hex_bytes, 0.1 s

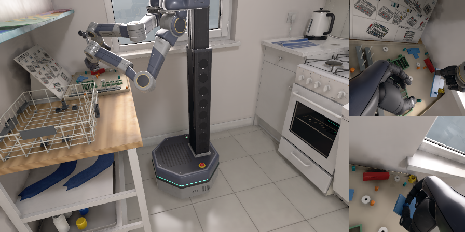R -513 359 1450, -20 98 4, 19 -1 98, 0, tips 17 35 106, 19 53 107, 6 45 63, -11 42 56, -22 42 51. L -464 322 1253, 23 34 91, 91 -42 -7, 25, tips 15 -27 124, 21 -67 125, 4 -67 126, -12 -67 122, -28 -69 109. Base. Camera 1328, -3 50 87, 100 6 0

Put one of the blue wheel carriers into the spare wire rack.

8137A47CD80387C7E2FFF80080080080080080080080080080080080080080080082A7B385A7E988C77DBC98008008008017E9800800800800800800800800800800800800800
